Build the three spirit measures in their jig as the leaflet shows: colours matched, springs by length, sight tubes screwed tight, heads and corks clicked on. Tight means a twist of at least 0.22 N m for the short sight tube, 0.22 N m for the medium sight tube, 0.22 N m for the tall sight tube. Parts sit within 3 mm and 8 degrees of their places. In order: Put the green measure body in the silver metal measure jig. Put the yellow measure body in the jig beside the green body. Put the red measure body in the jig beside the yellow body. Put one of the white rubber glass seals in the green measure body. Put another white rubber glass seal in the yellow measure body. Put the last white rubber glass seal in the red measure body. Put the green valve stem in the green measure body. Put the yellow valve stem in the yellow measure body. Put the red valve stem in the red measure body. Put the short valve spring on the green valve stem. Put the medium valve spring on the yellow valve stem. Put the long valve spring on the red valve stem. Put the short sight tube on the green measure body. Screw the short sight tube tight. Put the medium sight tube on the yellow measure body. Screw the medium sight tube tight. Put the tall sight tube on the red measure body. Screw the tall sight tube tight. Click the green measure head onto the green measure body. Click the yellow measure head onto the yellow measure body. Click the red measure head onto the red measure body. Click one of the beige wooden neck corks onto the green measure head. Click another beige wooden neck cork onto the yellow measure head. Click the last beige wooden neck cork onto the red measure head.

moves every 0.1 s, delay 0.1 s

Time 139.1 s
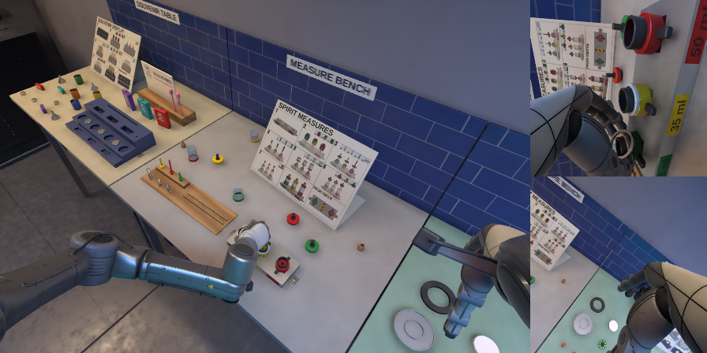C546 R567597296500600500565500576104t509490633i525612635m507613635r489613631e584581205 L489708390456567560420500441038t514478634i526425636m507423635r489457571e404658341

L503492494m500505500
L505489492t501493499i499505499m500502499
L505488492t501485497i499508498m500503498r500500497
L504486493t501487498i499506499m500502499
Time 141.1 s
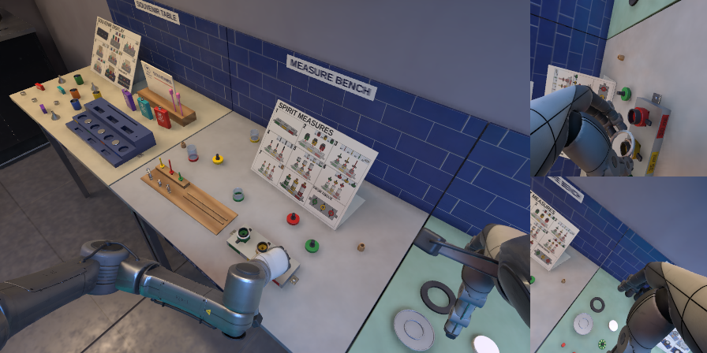C546 R567597296500600500565500576104t509490633i525612635m507613635r489613631e584581205 L504694354473583549411498454034t514477634i526427635m506426635r489453560e410662338

L517498453490507495500t501483497e512510486
L516499456490506495500t501483497e512509487
L512499465492505496500t501483497
L509499475494503497500t501483496m501506499
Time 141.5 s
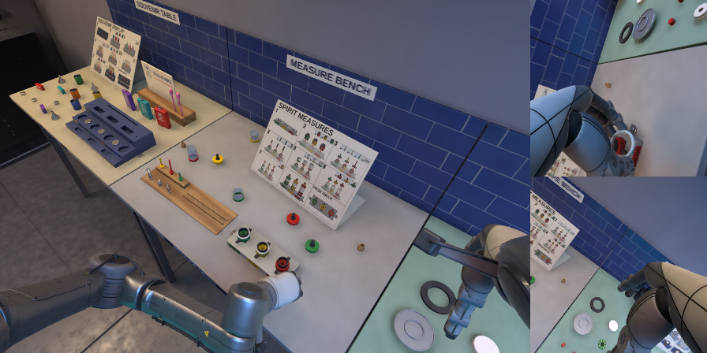C546 R567597296500600500565500576104t509490633i525612635m507613635r489613631e584581205 L512694334484590539407499463034t514477634i526427635m506426635r489453560e414666332

L504499488t501482496
L500499496499501499500t501482496m500506498
Lt501483496
Lt501483496
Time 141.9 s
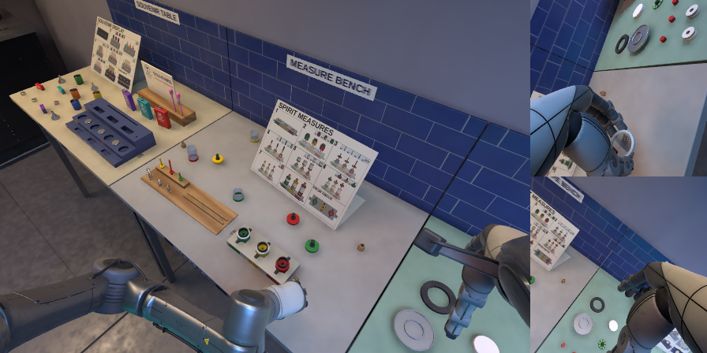C546 R567597296500600500565500576104t509490633i525612635m507613635r489613631e584581205 L514694330486592537406500465034t514477634i526427635m507426635r489453560e416668330

Lt501483496
Lt501483496
Lt501483496
Lt500483496
Lt500483496
L498500500t500483496
Lt500483496
Lt500483496
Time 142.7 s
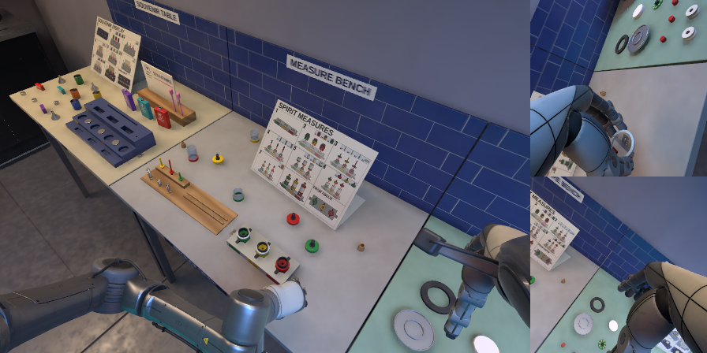C546 R567597296500600500565500576104t509490633i525612635m507613635r489613631e584581205 L514694330486592536406500465034t514477634i526427635m506426635r489453560e416668330

L499499500t500483496 B502501502
Lt500483496 B508504507
Lt500483496 B517508515
Lt500483496 B527513523
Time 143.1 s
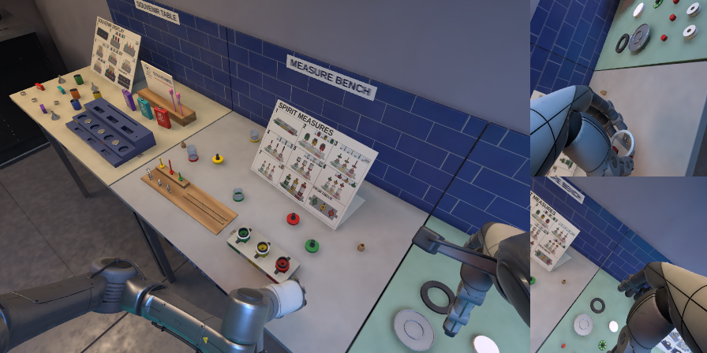C546 R567597297500600500565500576104t509490633i525612635m507613635r489613631e585581207 L513693331486592537406500465034t514477634i526427635m506426635r489453560e415668331

Lt500483496 B535518531
Lt500483496 B542521537
Lt500483496 B546524541
Lt500483496 B549526544
